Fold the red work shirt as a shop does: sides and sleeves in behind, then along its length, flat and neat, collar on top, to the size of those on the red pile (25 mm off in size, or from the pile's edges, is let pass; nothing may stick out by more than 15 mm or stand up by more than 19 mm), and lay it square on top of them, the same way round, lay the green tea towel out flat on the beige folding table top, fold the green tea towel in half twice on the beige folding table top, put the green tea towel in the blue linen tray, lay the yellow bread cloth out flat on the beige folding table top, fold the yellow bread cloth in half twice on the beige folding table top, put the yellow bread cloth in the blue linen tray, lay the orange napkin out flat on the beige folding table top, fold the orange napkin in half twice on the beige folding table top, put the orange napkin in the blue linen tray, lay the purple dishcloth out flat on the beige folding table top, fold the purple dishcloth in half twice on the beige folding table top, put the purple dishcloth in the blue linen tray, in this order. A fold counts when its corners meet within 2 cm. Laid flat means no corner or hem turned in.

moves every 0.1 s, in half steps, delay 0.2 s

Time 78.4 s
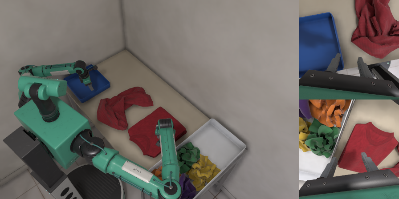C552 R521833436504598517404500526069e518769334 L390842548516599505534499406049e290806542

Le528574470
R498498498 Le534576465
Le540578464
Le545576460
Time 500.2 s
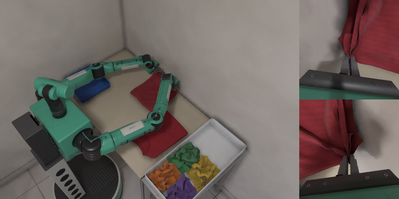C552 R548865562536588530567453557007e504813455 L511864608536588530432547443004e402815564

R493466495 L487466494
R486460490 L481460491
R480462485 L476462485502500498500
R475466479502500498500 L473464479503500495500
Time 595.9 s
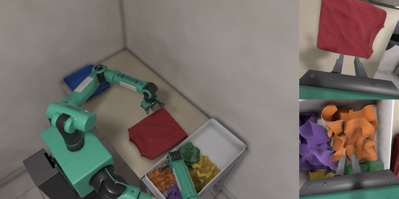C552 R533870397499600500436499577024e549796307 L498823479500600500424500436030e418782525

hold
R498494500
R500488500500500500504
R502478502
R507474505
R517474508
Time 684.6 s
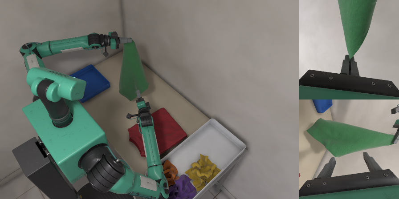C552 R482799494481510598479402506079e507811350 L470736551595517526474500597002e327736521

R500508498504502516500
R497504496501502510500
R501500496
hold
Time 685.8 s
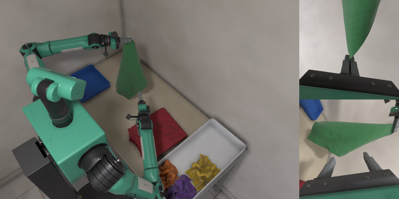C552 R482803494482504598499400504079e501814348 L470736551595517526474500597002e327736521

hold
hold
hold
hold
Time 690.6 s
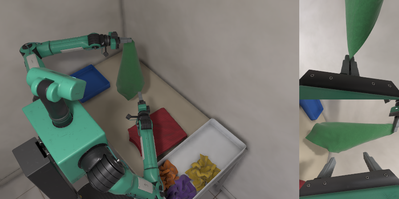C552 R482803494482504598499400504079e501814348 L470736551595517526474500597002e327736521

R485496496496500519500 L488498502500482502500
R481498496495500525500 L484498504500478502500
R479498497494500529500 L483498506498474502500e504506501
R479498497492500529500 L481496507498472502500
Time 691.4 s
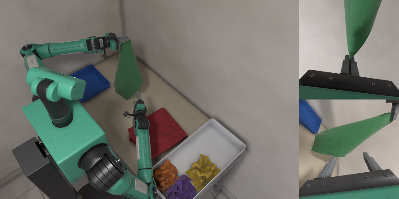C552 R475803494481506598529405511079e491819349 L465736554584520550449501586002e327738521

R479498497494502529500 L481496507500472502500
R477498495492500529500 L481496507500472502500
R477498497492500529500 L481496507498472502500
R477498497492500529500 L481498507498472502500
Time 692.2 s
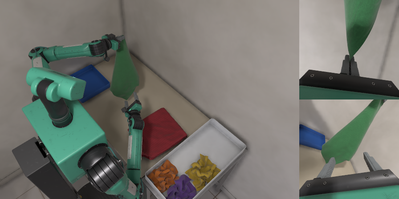C552 R466803494479507597566428520082e473823350 L457736558558524578420501560002e336746524

R482498500495502523500 L482496502498478500500e506430515
R480498501493502525500e447502513 L476496505498476500500e510440513
R478496503494502527500 L476498503498474500500e516460512
R474498504492502529497 L476498503498474502500
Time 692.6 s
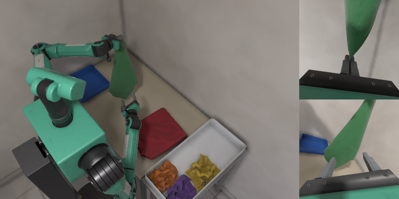C552 R462803495479507597577440521077e464824352 L454736559545525586411500546002e339739527

R476496503492504529500 L476496503496472503500e530490512
R478500503492504529500 L476498501496472501500
R484498500495502519500e479502511 L484496500498480500500
R494496499499500508500e522504501
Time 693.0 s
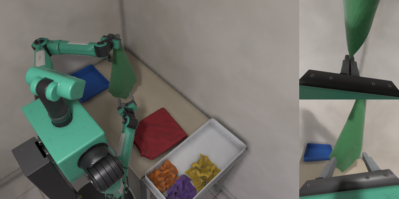C552 R457803496479509597589461522074e449824355 L448735561526528593404500526002e345733529

R499498496500500502500e544504496 Le504494501
R494498499497500510503 L494498497500490500500
R484498502495502521497 L482498500498480500500
R474498504494502527500e465496511 L474500504498474500500
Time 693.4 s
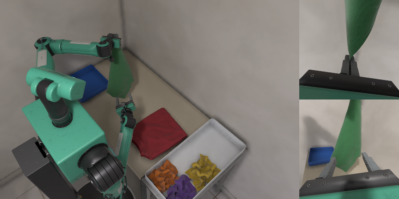C552 R455803497479509597592468523074e453824355 L447736562520528594402500521002e346733530

R472498504492504529500e479496509 L472498504498472500500
R478498503494502527500e493498507 L478496501498474500500e527490508
R484498502495502523500e499500506 L486496500498478500500e523480507
R488498500496502517500e505500505 L488496500498482502500
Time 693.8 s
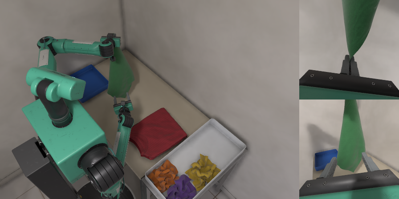C552 R451803498479510597596486522071e448824356 L442736563504530595400501504002e351733531

R492498497497502510503 L492498499498488502500e509486505
Re506500503
R498498498500500502495 L495496497e500496500
hold
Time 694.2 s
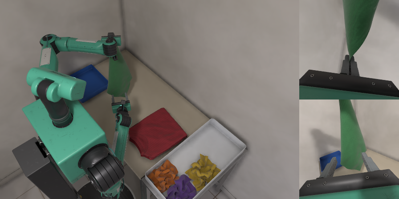C552 R449803498479510597598499521075e447824357 L440736564492531595400499492002e354729532

R499502496
hold
hold
hold
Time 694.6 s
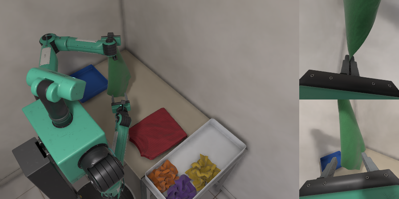C552 R448803499479510597598500521070e448824356 L439736564491531595400500491002e354729532

hold
hold
hold
L499496496
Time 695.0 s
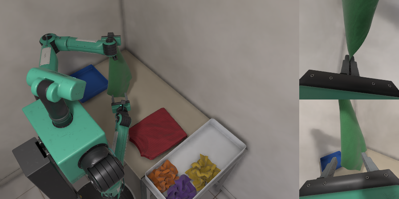C552 R448803499479510597598500521070e448824356 L439736564491531595400500491002e354729532

hold
hold
hold
hold
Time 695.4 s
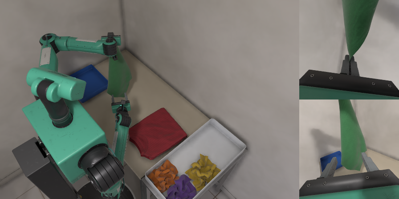C552 R448803499479510597598500521070e448824356 L439736564491531595400500491002e354729532

hold
hold
hold
hold
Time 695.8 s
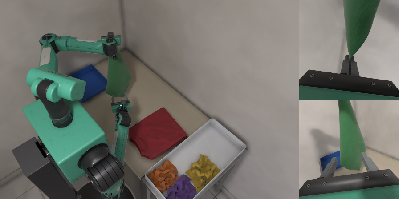C552 R448803499479510597598500521070e448824356 L439736564491531595400500491002e354729532

hold
hold
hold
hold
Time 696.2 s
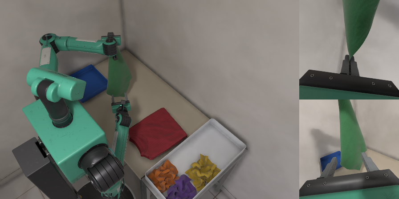C552 R448803499479510597598500521070e448824356 L439736564491531595400500491002e354729532

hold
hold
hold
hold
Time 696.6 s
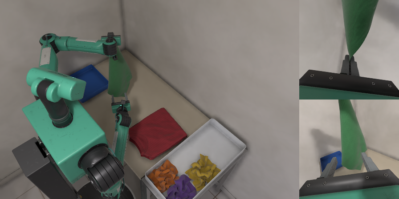C552 R448803499479510597598500521070e448824356 L439736564491531595400500491002e354729532

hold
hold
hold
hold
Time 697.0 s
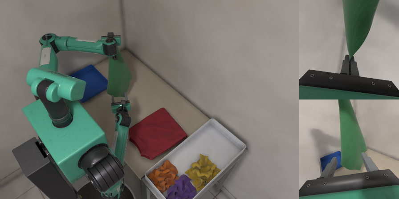C552 R448803499479510597598500521070e448824356 L439736564491531595400500491002e354729532

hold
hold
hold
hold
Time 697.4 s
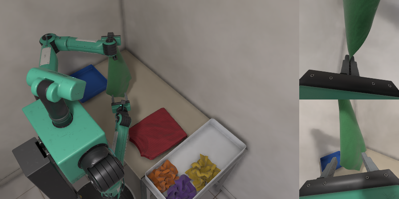C552 R448803499479510597598500521070e448824356 L439736564491531595400500491002e354729532

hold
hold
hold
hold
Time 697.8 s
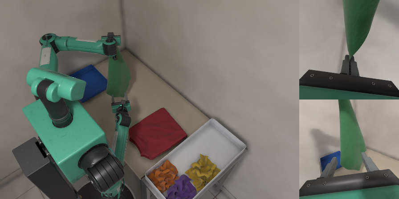C552 R448803499479510597598500521070e448824356 L439736564491531595400500491002e354729532

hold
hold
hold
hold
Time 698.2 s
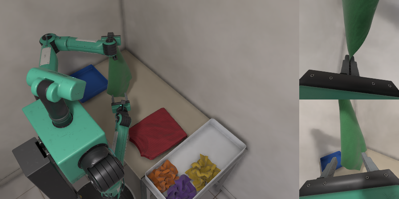C552 R448803499479510597598500521070e448824356 L439736564491531595400500491002e354729532

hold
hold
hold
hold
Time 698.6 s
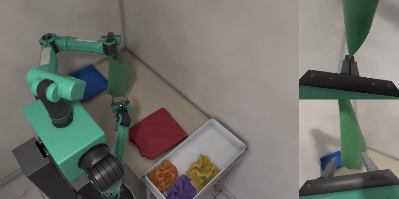C552 R448803499479510597598500521070e448824356 L439736564491531595400500491002e354729532

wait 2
Re510498503
Re531498502
Re546500500
Re538502501
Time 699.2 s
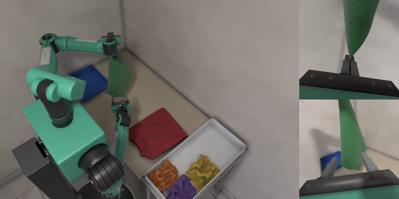C552 R448803499479510597598500521070e449824356 L439735564491531595400500491002e354728532

hold
hold
hold
L499496494
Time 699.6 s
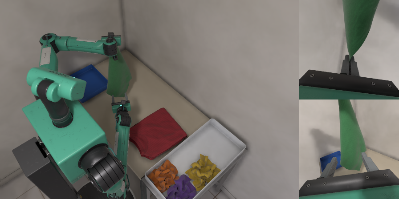C552 R449803499479510597598500521070e455824356 L439736564491531595400499491002e354728532

hold
L503498494 B499501500
L505498495 B499502500
L503498495 B498503500
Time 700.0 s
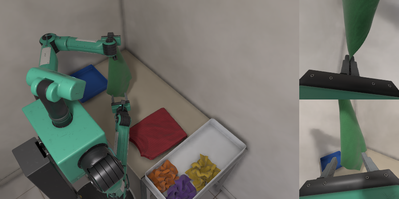C552 R448803499479510597598500521070e455824356 L439735563492531595400500491002e354728532

L503496495 B498503500
L507496493 B498504500
L509496491 B498504500
L513498492 B497505500
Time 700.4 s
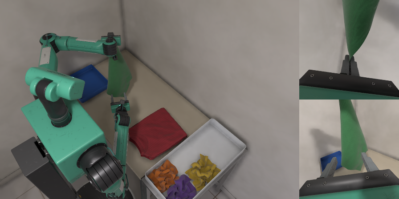C552 R447803499479510597598500521070e454824356 L439735564492531595400500491002e354728533

L513498492 B496506500
L513498490 B496507500
L511498492 B496507500
L515498492 B495507500
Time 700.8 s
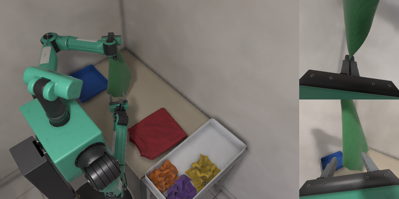C552 R445803500479510597598500521070e452824357 L440736564491531595400499491002e355729534

L519496491 B495508499
L521496489 B495508499
Re503498504 L521496489e523488503 B494509500
Re503498506 L521498489e523478503 B493510500
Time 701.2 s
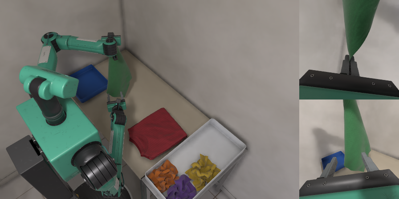C552 R441803501479510597598500521070e448824358 L440735564492531595400500491002e355729536

L518496487e523472503 B494510500
Re506494501 L521496489e525474503 B494510500
L527498488e528474500 B493511500
Re501508506 L529498488e528476500 B492512499
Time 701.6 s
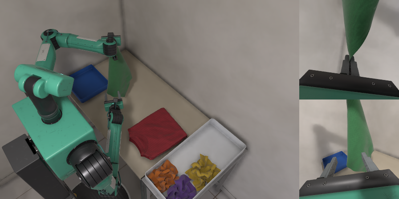C552 R436802503479510597598500521070e443823359 L439735564492531595400500491002e356724538

L525496489e528476500 B492512500
L524494487e530474500 B492513500
L524500485e532480498 B492513500
Re503498504 L526496486 B492513499
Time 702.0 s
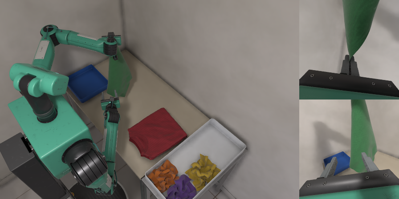C552 R431803504479510597598500521070e438824361 L439736564491531595400500491002e356719540

L531496488e534482497 B492513500
L532496486 B492514500
L530498486e534486497 B491514500
L528498486 B491514499
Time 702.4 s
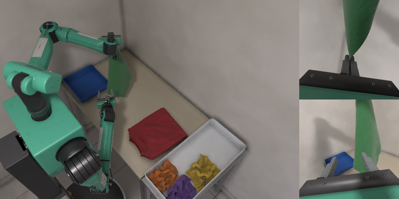C552 R424803506479510597598500521070e430825364 L440736564492531595400500491002e357715542

L530496486e538484495 B491515500
L532498486 B491515500
L533496487e537486493 B490515500
L532498486 B490515499
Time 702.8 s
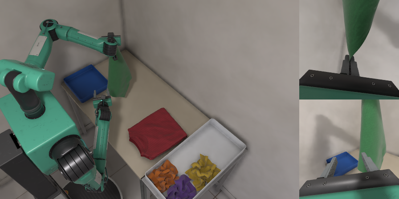C552 R418803508479510597598500521070e426823365 L439735564492531595400500491002e357712543

L532496484 B491515499
L532498484e537494491 B491515500
L534498485 B490515500
L532496486 B490516500
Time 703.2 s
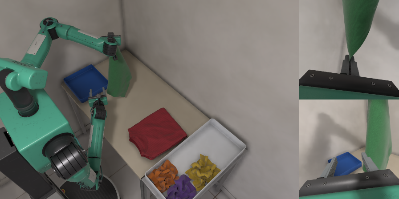C552 R411803510480510597598500520070e418823367 L439736564492531595400500491002e357711544

L532494484 B490516500
L532496486e539494489 B491516500
L533498487 B491515499
L534498485 B490515499
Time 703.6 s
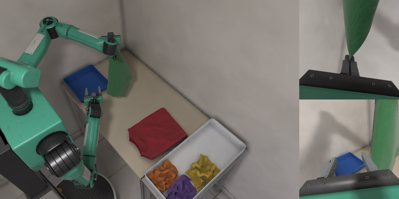C552 R404803513480510597598500520070e411824370 L439735564492531595400499492002e357709544

L534500485 B490515500
L532496484 B491515500
L530496486 B491515500
L530498486 B490515500
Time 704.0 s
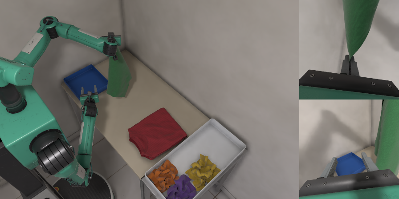C552 R397803515480510597598500520070e404824372 L440736564492531595400499492002e357709544

L530498486 B491515500
L530496486 B491514499
L530498486 B491514499
L530498486500498500500 B491514500
